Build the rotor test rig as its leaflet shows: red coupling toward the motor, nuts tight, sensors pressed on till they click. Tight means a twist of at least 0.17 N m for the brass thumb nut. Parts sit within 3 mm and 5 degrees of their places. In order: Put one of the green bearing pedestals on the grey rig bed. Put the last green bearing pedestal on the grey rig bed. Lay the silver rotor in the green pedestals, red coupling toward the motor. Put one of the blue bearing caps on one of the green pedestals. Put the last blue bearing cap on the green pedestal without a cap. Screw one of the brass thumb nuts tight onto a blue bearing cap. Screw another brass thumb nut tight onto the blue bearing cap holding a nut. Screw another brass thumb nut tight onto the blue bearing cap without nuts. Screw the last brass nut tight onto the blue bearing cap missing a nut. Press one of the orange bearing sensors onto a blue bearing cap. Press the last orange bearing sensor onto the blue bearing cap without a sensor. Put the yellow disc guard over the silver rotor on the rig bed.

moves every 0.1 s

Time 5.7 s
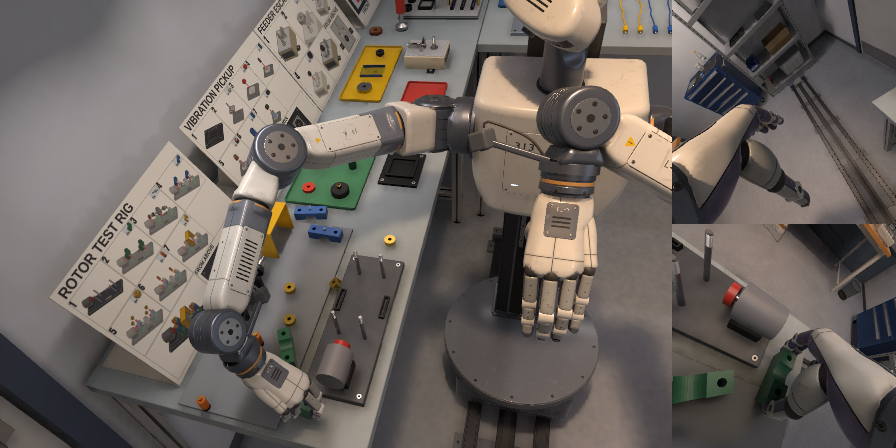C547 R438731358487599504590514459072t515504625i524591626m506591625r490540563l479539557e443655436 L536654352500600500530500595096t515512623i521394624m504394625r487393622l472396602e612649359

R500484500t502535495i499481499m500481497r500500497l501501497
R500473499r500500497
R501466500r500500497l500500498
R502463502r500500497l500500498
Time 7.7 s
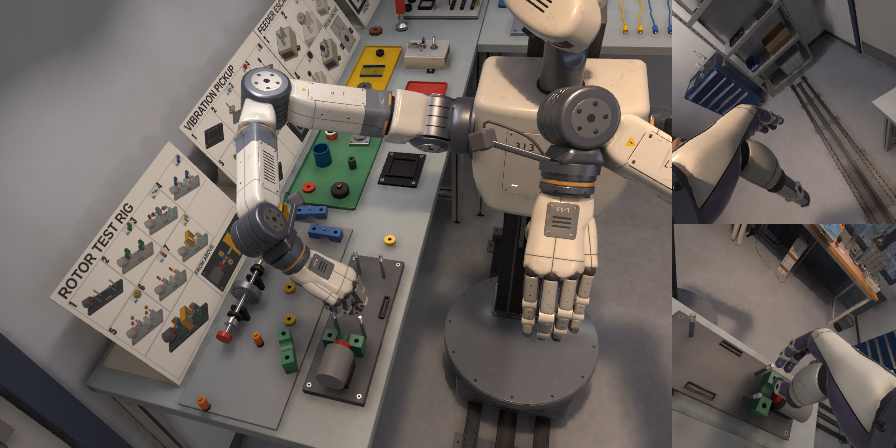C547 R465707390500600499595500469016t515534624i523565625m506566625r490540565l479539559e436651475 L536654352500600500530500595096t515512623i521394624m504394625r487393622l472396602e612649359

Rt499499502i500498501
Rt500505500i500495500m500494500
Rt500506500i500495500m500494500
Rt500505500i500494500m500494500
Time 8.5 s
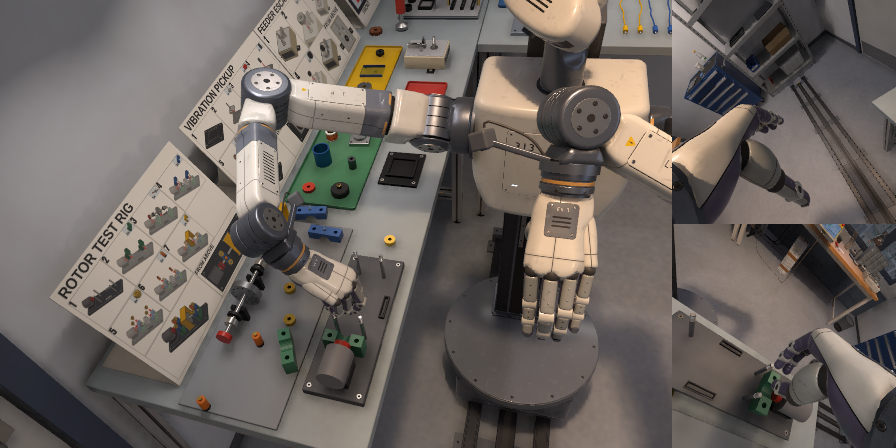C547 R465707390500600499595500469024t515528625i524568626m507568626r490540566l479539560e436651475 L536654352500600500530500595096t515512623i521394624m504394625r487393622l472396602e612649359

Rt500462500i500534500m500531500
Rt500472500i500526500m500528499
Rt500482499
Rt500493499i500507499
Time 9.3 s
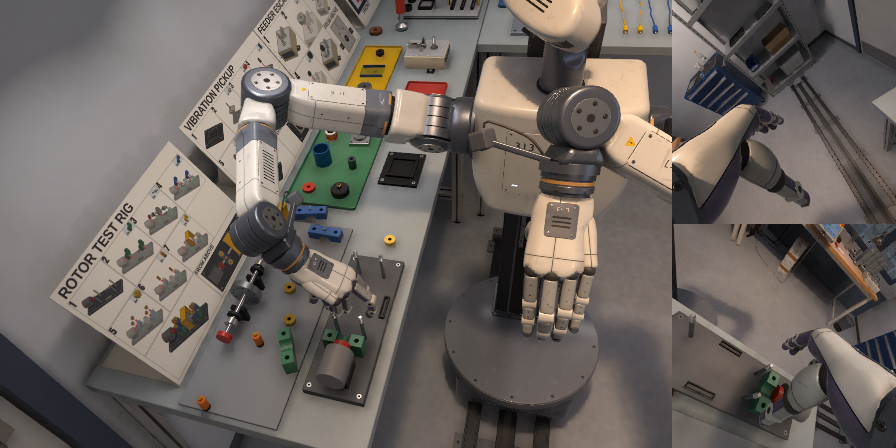C547 R465706390500600499595500469094t515492624i524601625m507601625r490540566l479539560e436650475 L536654352500600500530500595096t515512623i521394624m504394625r487393622l472396602e612649359

R497507493
R496528489
R495538488501501500500
R495535489
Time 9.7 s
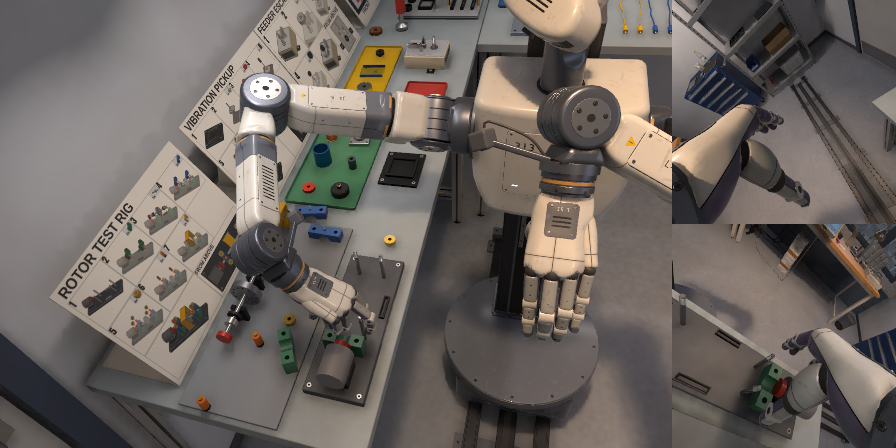C547 R463716386500600500595500469094t515492624i524601626m507601625r490540566l479539560e436651470 L536654352500600500530500595096t515512623i521394624m504394625r487393622l472396602e612649359

R497526492
R498517495
R499508497
hold
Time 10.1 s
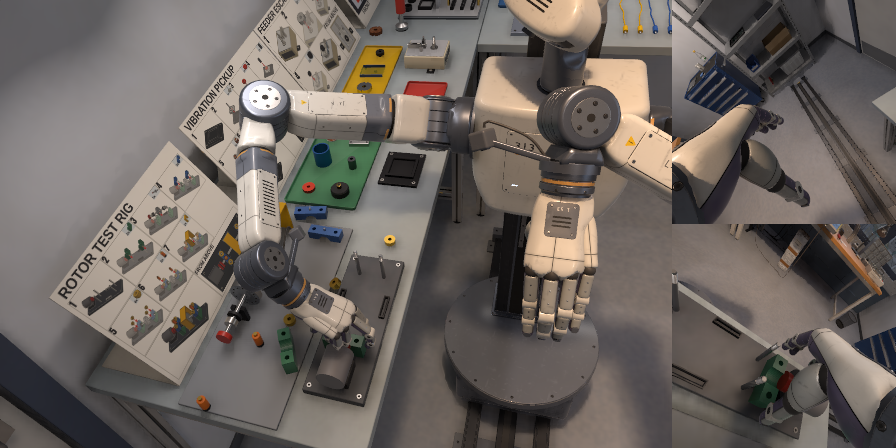C547 R462722384500600500595500468094t515492624i524601626m507601625r490540566l479539560e436652466 L536654352500600500530500595096t515512623i521394624m504394625r487393622l472396602e612649359

hold
hold
R500508500
R500515500
R500517501
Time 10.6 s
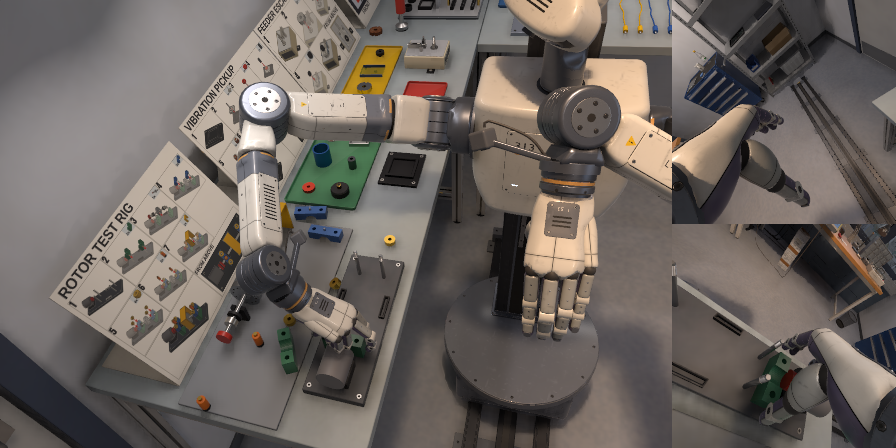C547 R462726384500600500595500468094t515492624i524601626m507601625r490540566l479539560e436653466 L536654352500600500530500595096t515512623i521394624m504394625r487393622l472396602e612649359

R500513500
R500507500
hold
hold
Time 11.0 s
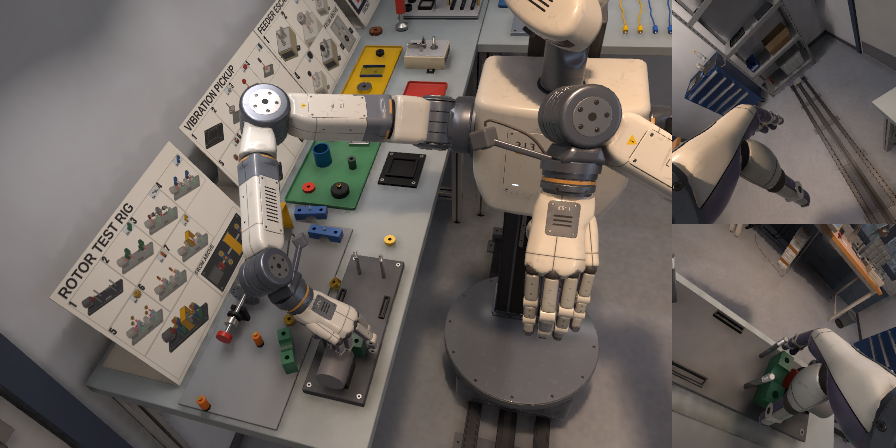C547 R462727384499600498595500468094t515492624i524601626m507601625r490540564l479539560e435654465 L536654352500600500530500595096t515512623i521394624m504394625r487393622l472396602e612649359

Rr500500502
Rr500500503
Rt500504500i500495500m500494500r500500502
hold
Rt500504500m500494501
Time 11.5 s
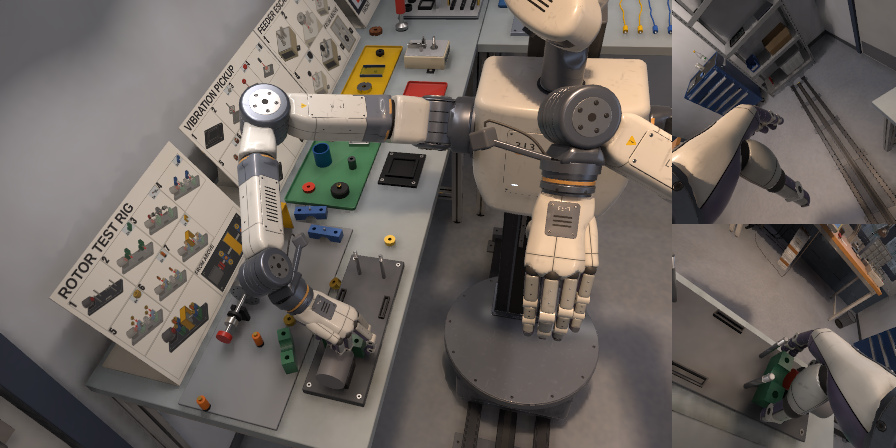C547 R462727384499600498595500468085t515496625i524596626m507596625r490540565l479539560e435654465 L536654352500600500530500595096t515512623i521394624m504394625r487393622l472396602e612649359

Rt500504500i500496500m500495501
Rt500504500i500496500m500495500
Rt500504500i500496500m500496500
Rt500504500i500496500m500495500
Rt500499500i500496500m499500500
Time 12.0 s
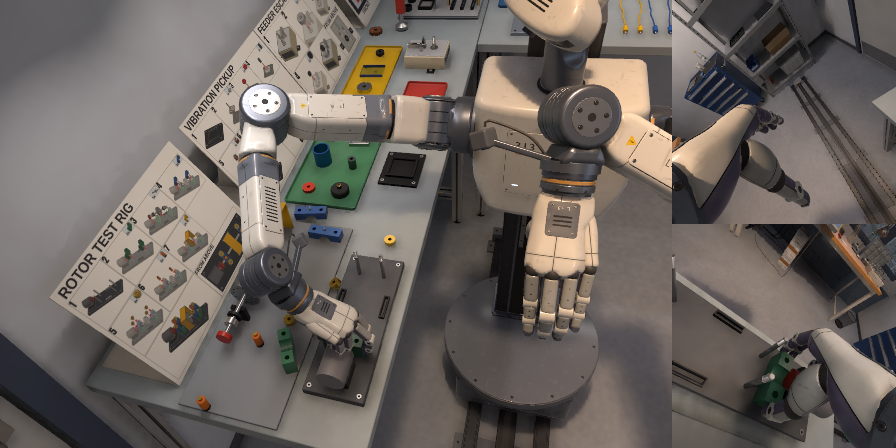C547 R462727384499600498595500469076t515500624i524591626m507590626r490540565l479539560e435654465 L536654352500600500530500595096t515512623i521394624m504394625r487393622l472396602e612649359

Ri500496500
Rt500508500i500498500m500497499r500501501
Rt501524500i499493500m500490499r500501499l500501498
R499505501t502536497i499486500m500484498r500500497l501500497
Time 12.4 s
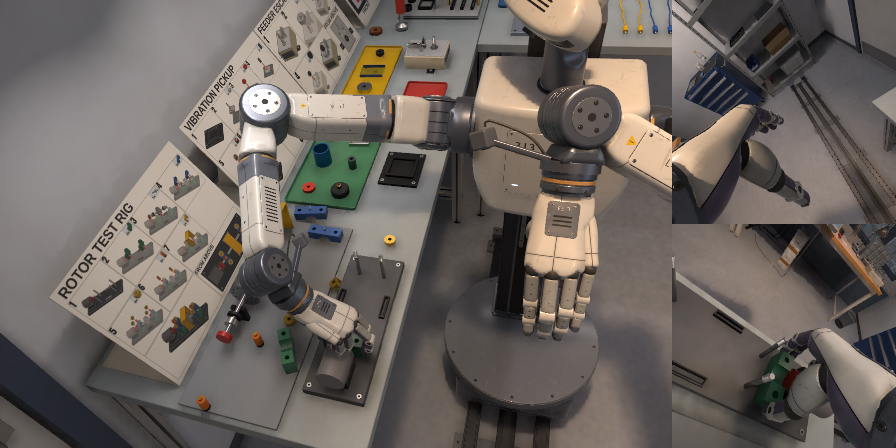C547 R463727384499600498595500469073t515502624i523590625m506590625r490541564l479539558e435654465 L536654352500600500530500595096t515512623i521394624m504394625r487393622l472396602e612649359

Rt502537497i499483500m500482498r500500497l501500497
Rt502537495i499481499m500481497r500500497l501500497
Rr500500497
Rl500500498
Rr500501497l500500498
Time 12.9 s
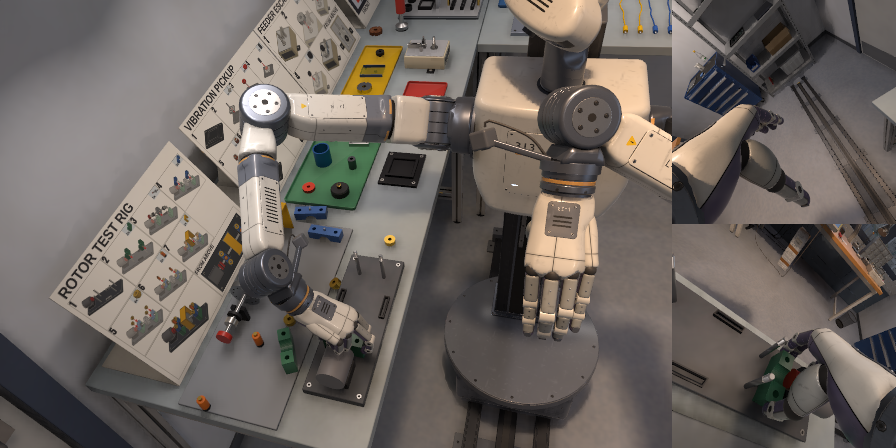C547 R463727384500600499595500468072t515503624i524590625m506590625r490541559l479539554e435654465 L536654352500600500530500595096t515512623i521394624m504394625r487393622l472396602e612649359

hold
Rl500501498
Rr499501498
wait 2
Rr500501499l500501499
R499502501
R499494501
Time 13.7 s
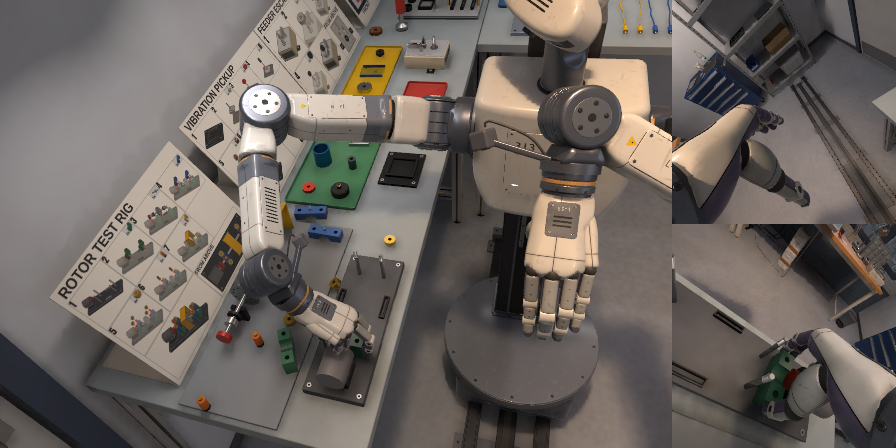C547 R462727384500600499595500468072t515503624i524589625m506590625r490543556l478541551e435654465 L536654352500600500530500595096t515512623i521394624m504394625r487393622l472396602e612649359

R499485501
R499474501
R500467501
R501465500
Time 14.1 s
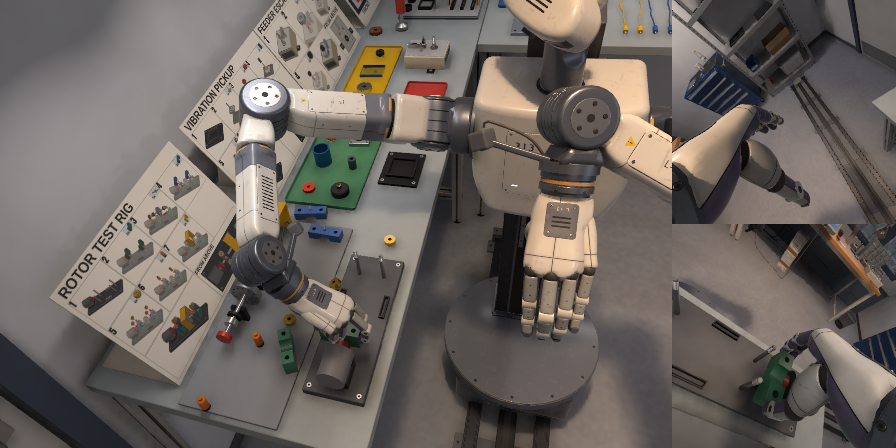C547 R462717384500600499595500468072t515503624i524589625m506590625r490543556l478541551e436652467 L536654352500600500530500595096t515512623i521394624m504394625r487393622l472396602e612649359

R501464500
R500466500
R501469502
R505482510
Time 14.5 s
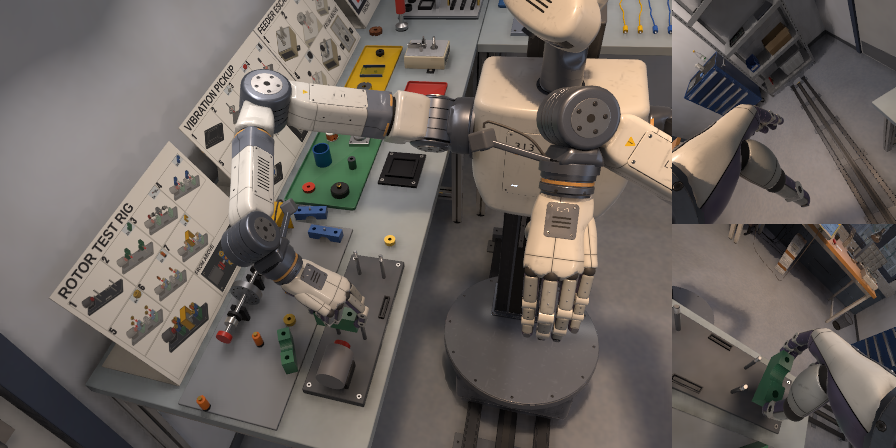C547 R462704385500600499595500468072t515503624i524589625m506590625r490543556l478541551e437648469 L536654352500600500530500595096t515512623i521394624m504394625r487393622l472396602e612649359

R509496518499499500500
R509506518
R506506513499499500500
R503503506
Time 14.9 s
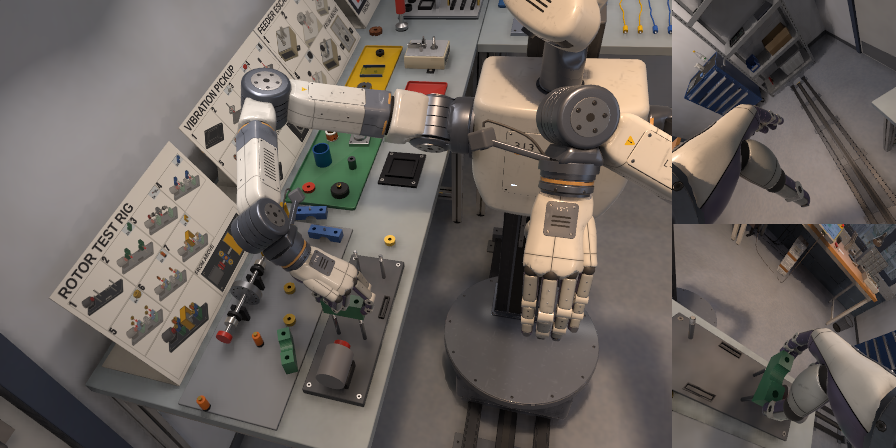C547 R465705391499600498595500469072t515503624i524589625m506590625r490543556l478541551e436651476 L536654352500600500530500595096t515512623i521394624m504394625r487393622l472396602e612649359

hold
hold
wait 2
R500501499
R500503499
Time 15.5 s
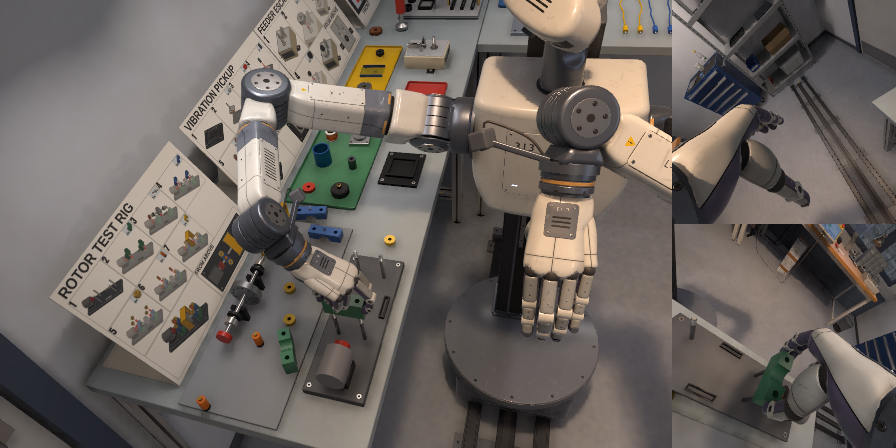C547 R466706391499600498595500470072t515503624i524589625m506590625r490543556l478541551e436651476 L536654352500600500530500595096t515512623i521394624m504394625r487393622l472396602e612649359

R499505499
R499506499
R500506500
R500506500
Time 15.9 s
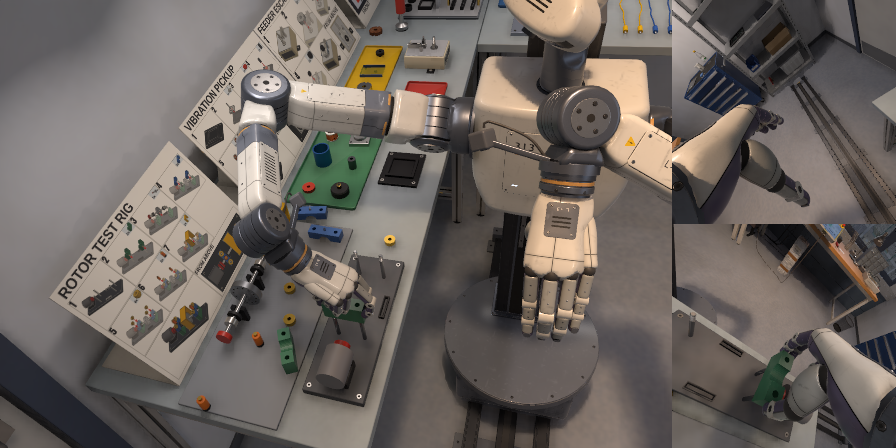C547 R465708391499600498595500470072t515503624i524589625m506590625r490543556l478541551e436652476 L536654352500600500530500595096t515512623i521394624m504394625r487393622l472396602e612649359

R500506500
R500506500
R500505500
R500505500
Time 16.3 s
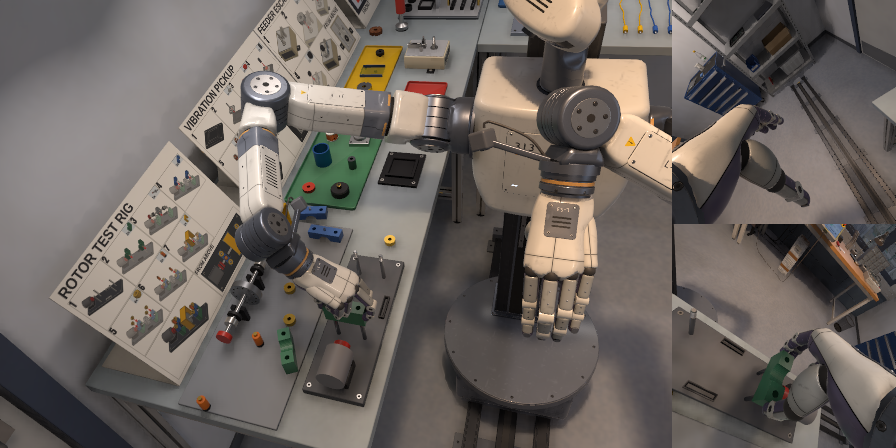C547 R465711391499600498595500470072t515503624i524589625m506590625r490543556l478541551e435653475 L536654352500600500530500595096t515512623i521394624m504394625r487393622l472396602e612649359

R500506500
R500506501
R500506500
R500505500
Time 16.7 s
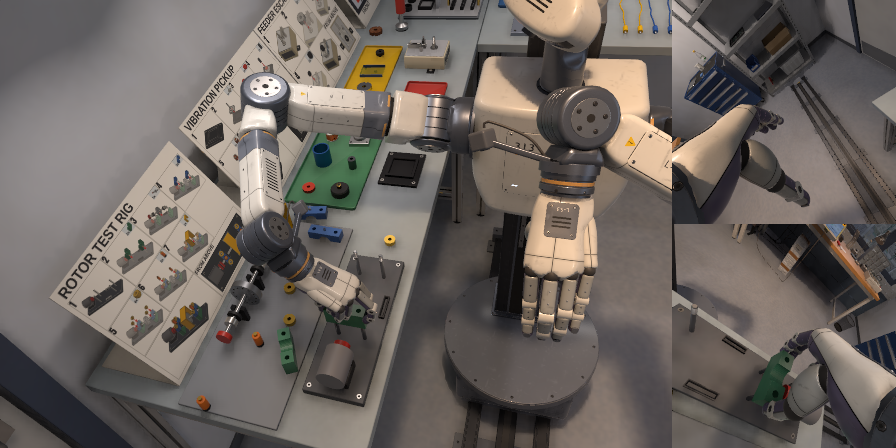C547 R465713391499600498595500470072t515503624i524589625m506590625r490543556l478541551e435653475 L536654352500600500530500595096t515512623i521394624m504394625r487393622l472396602e612649359

R501505500
R501505500
R500506500
R500506500
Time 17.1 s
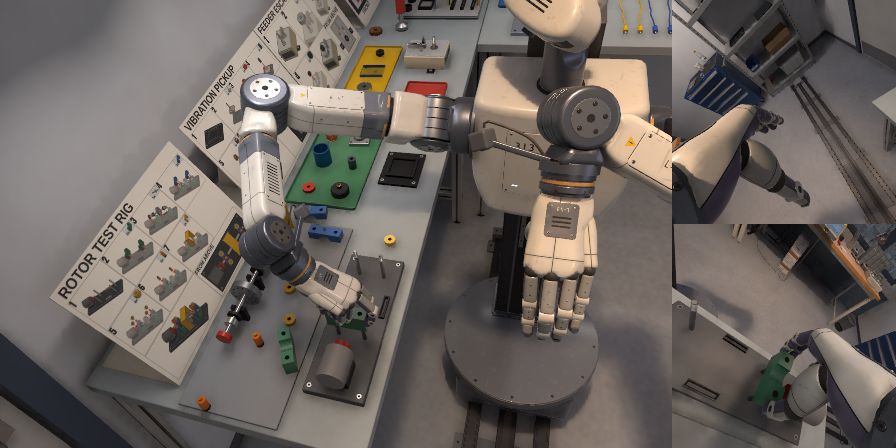C547 R465716391499600498595500470072t515503624i524589625m506590625r490543556l478541551e435654475 L536654352500600500530500595096t515512623i521394624m504394625r487393622l472396602e612649359

R500506500
R500505500
R500505500
R500506500
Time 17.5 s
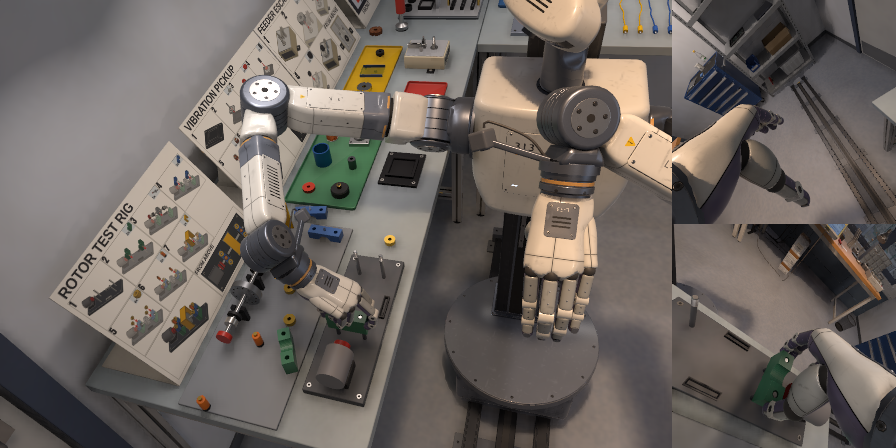C547 R465718391499600498595500470072t515503624i524589625m506590625r490543556l478541551e435654474 L536654352500600500530500595096t515512623i521394624m504394625r487393622l472396602e612649359

R500506500
R500506500
R500505500
R500505501
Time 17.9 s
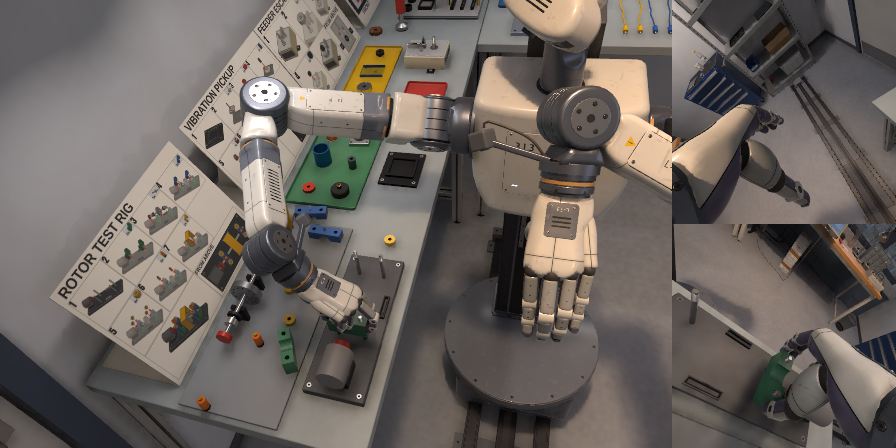C547 R465721391499600498595500470072t515503624i524589625m506590625r490543556l478541551e435655474 L536654352500600500530500595096t515512623i521394624m504394625r487393622l472396602e612649359

R500505500
R500506500
R500506500
R500506500
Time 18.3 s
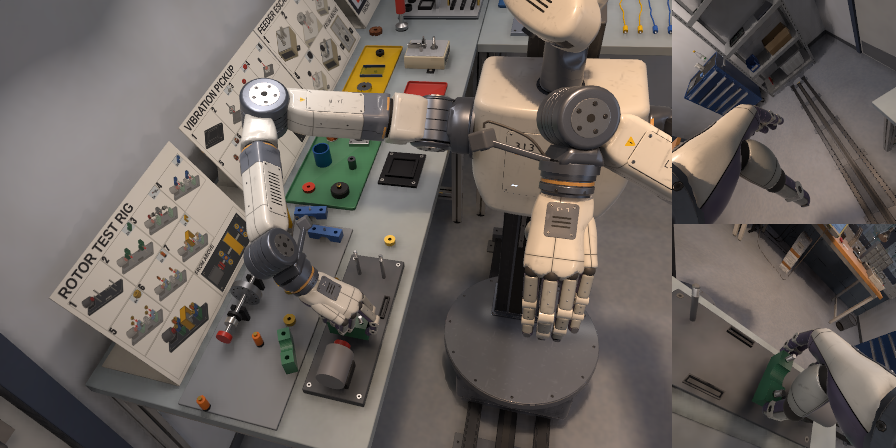C547 R465723391499600498595500470072t515503624i524589625m506590625r490543556l478541551e435656474 L536654352500600500530500595096t515512623i521394624m504394625r487393622l472396602e612649359

R500506500
R500506500
R500505500
R500505500
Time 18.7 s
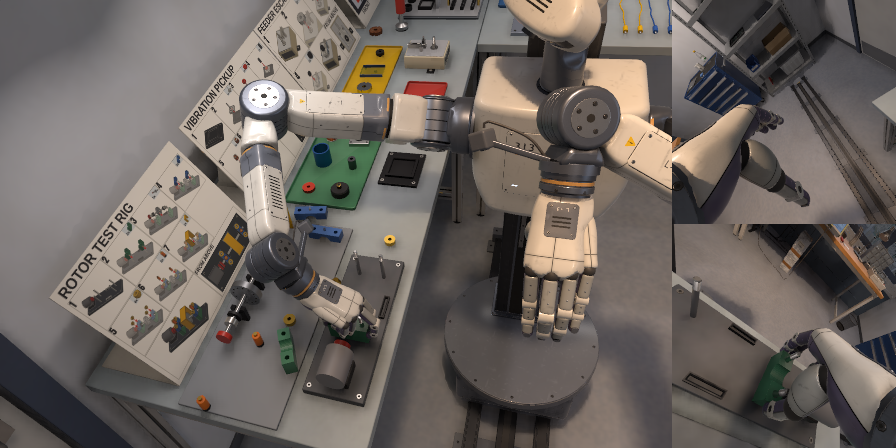C547 R465726391499600498595500470072t515503624i524589625m506590625r490543556l478541551e434656473 L536654352500600500530500595096t515512623i521394624m504394625r487393622l472396602e612649359

R500506500
R500506500
R500504500
hold
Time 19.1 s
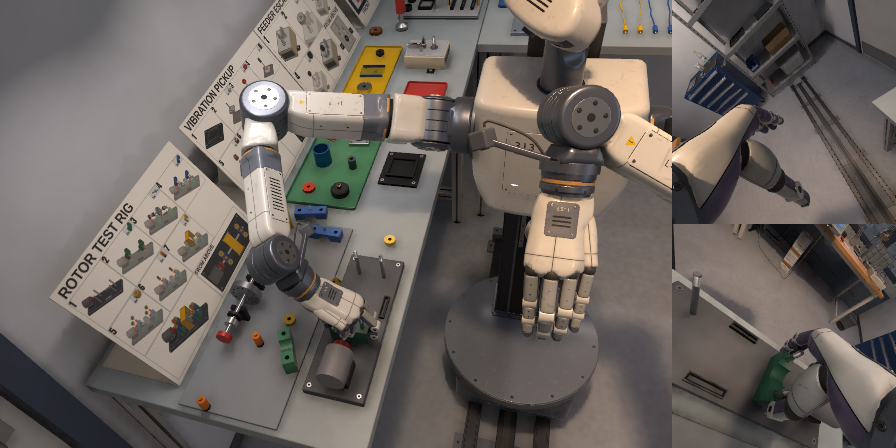C547 R465727391499600498595500469072t515502624i524589625m506589625r490543556l478541551e434656473 L536654352500600500530500595096t515512623i521394624m504394625r487393622l472396602e612649359

hold
R500500500
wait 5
Rt502523499i500489500m499488499
Rt500504500i500498500m500498500
Rt500498500i500502500m500502500
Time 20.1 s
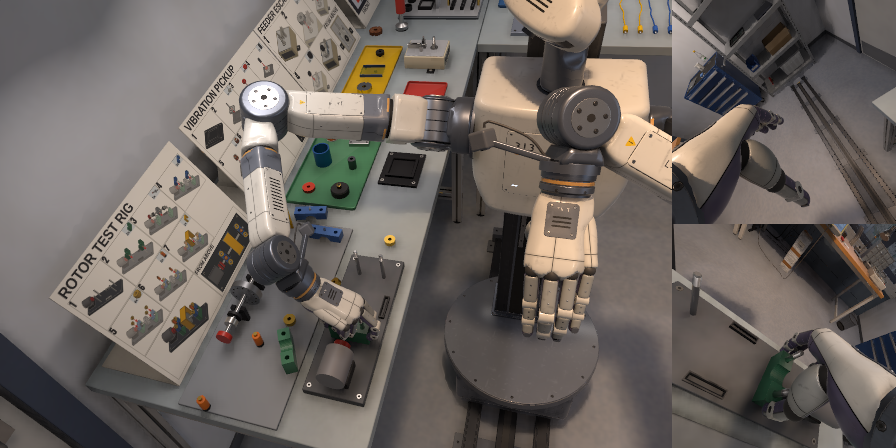C547 R465727390499600498595500470073t515501624i524590625m506590625r490543556l478541551e434656473 L536654352500600500530500595096t515512623i521394624m504394625r487393622l472396602e612649359

Rt500497500i500504500m500504500
Rt500494500i500508500m500508500r500499501l500499501
Rt500493500i500508500m500509500r500499502l500499504
Rt500496500m500505500r500498506l500499503
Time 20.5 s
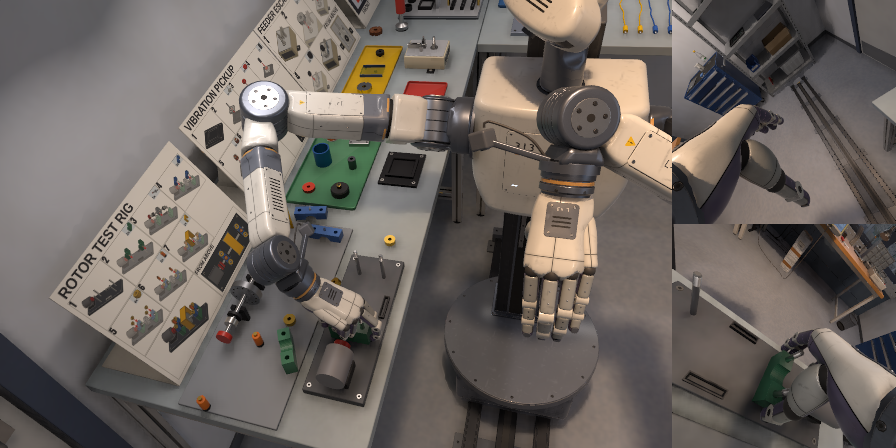C547 R465727391499600498595500470088t515495624i524598625m506598625r490542557l478540553e434656473 L536654352500600500530500595096t515512623i521394624m504394625r487393622l472396602e612649359

Rr500499504l501499506
Rr500497504
Rt500501500r500498503
R500496500r500499503l500500502
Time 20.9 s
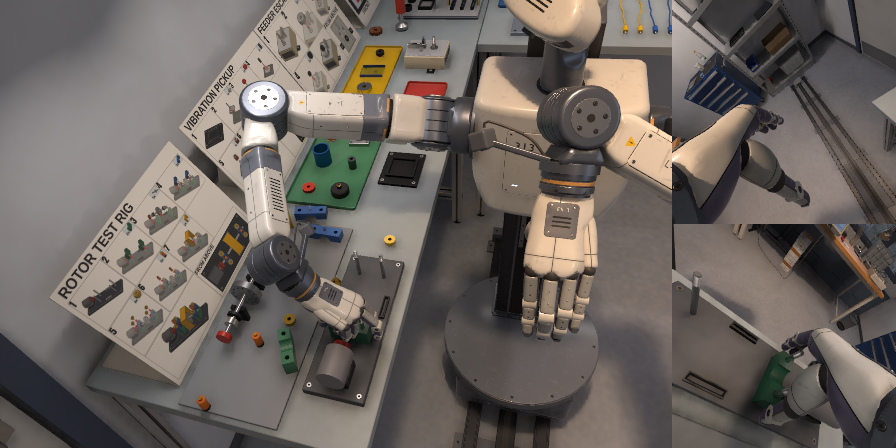C547 R465727391499600498595500470091t515494624i524600625m506599625r490539563l479539558e434656473 L536654352500600500530500595096t515512623i521394624m504394625r487393622l472396602e612649359

R500488500
R500477500
R500466500r500501501
R500460500501500500500r500501501
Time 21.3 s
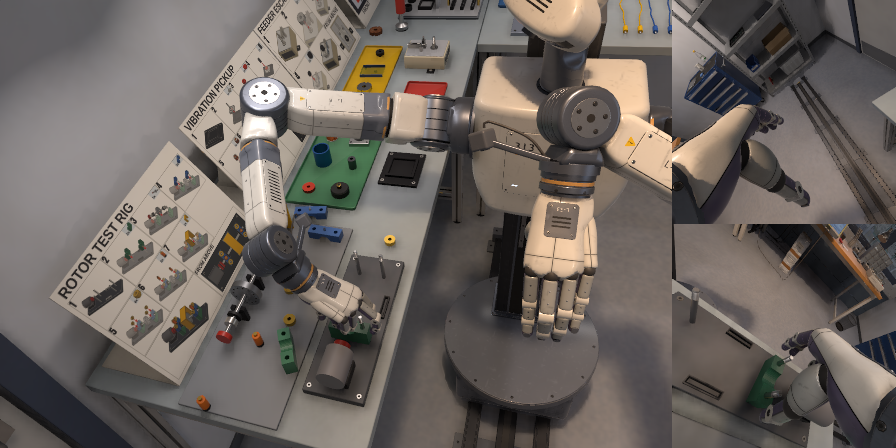C547 R465719391499600498595500470090t515494624i524600625m506599625r490539565l478539560e435655474 L536654352500600500530500595096t515512623i521394624m504394625r487393622l472396602e612649359

R500461500r500501501
R500469500502500499500
R500478500r500500501
R500486500
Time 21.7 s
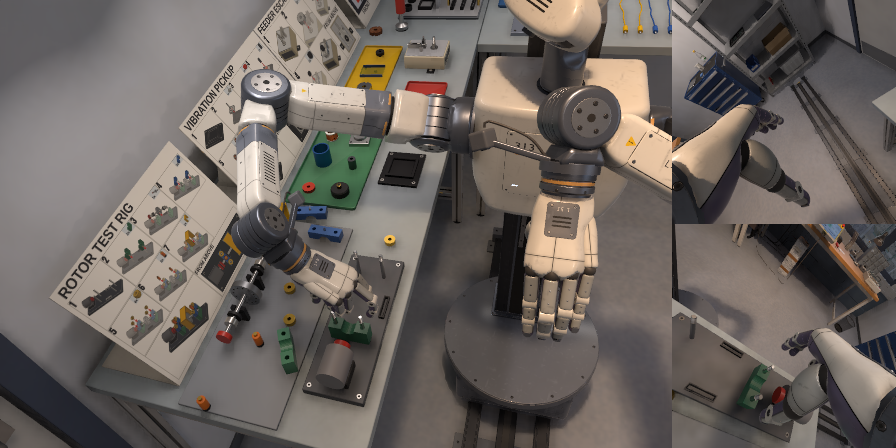C547 R465706391500600500595500470090t515494624i524600625m506599625r490540566l478539560e436651475 L536654352500600500530500595096t515512623i521394624m504394625r487393622l472396602e612649359

hold
R500498500
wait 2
R500499500 L500499500
R500495500e500494500 L500495500e500495500
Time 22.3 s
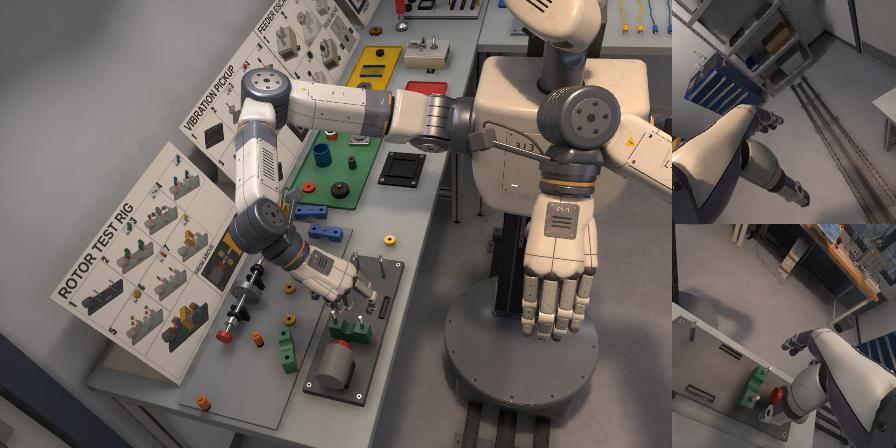C547 R465704391500600500595500470090t515494624i524600625m506599625r490540566l478539560e436651475 L536654352500600500530500595096t515512623i521394624m504394625r487393622l472396602e612649359

R500488500e500487500 L500488500e500488500
R500481500e500480500 L500481500e500481500
R500476500e500478500 L500475501e499477501
R500472500e501476500 L500472500e499474502
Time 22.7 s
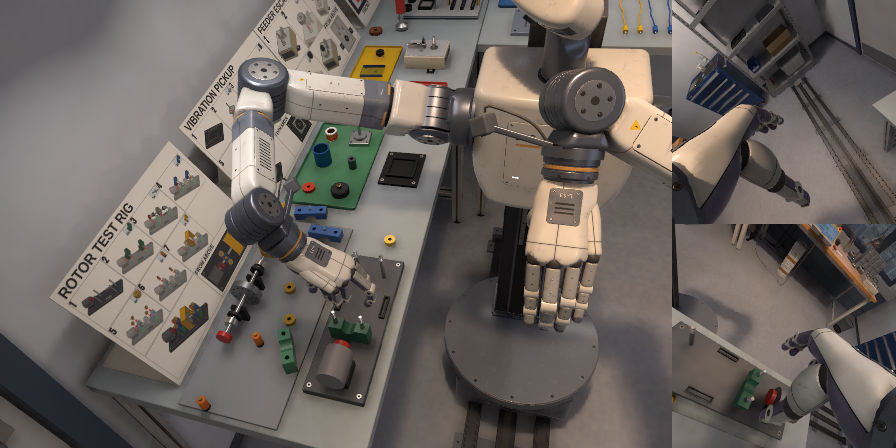C547 R465697391500600500595500470090t515494624i524600625m506599625r490540566l478539560e436644475 L536647352500600500530500595096t515512623i521394624m504394625r487393622l472396602e612642359

R500475500e500478500 L500475500e499476501
R500478500e500478500 L500479500e500478500
R500480500e500479500 L500480500e500479499
R500478500e500477500 L500478500e500478500
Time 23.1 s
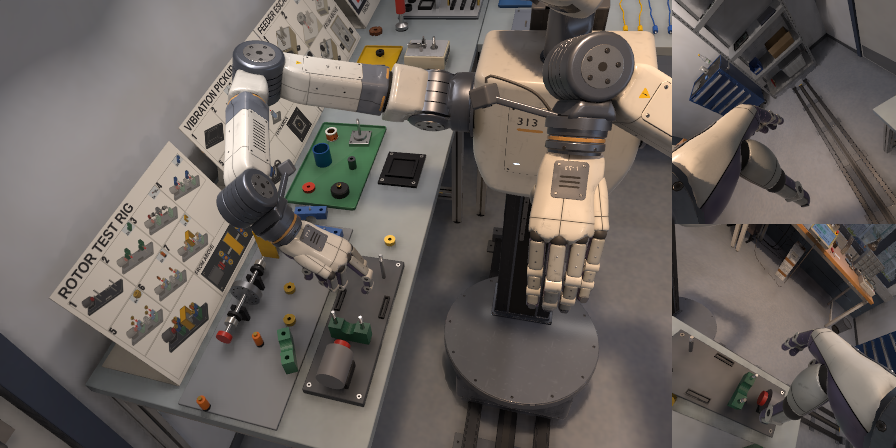C547 R465688391500600500595500470090t515494624i524600625m506599625r490540566l478539560e436635475 L536637352500600500530500595096t515512623i521394624m504394625r487393622l472396602e612633359

R501478500e500478500 L500478500e500478500
R501479500e500479500 L500479500e500479500
R500479500e500479500 L500479500e500479500
R499479500e500479500 L500479500e500479500
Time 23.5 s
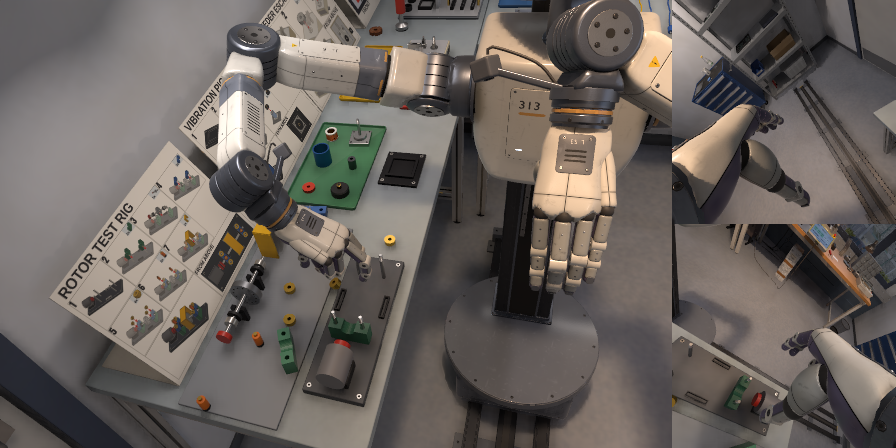C547 R466679391500600500595500470090t515494624i524600625m506599625r490540566l478539560e436626475 L536629352500600500530500595096t515512623i521394624m504394625r487393622l472396602e612624359

R500479500e500478500 L500479500e500478500
R500479500e500478500 L500478500e500478500
R500481500e500478500 L500480500e500479499
R500486500e499482500 L500486500e501484498
